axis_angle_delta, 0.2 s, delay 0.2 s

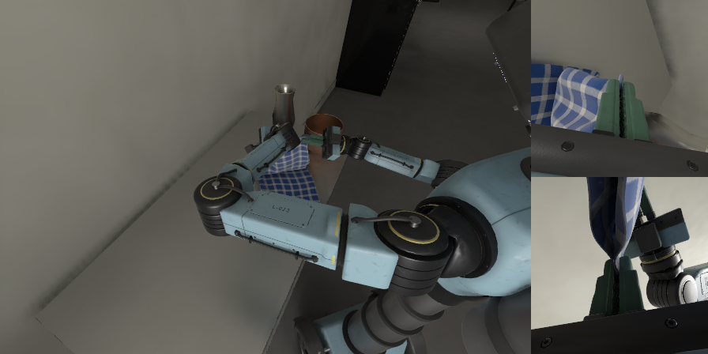R 522 156 226, 27 94 22, -82 35 -46, 3. L 575 315 180, 69 22 -69, 72 -14 68, 3. Camera -74 482 743, 65 -20 -73, -30 -96 -1

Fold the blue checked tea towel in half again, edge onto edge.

right position: -0.4 0.0 -0.4; rotation: -0.46 -0.89 0.02 0.7; gripper: 0.0
left position: -0.4 0.0 -0.3; gripper: 0.0
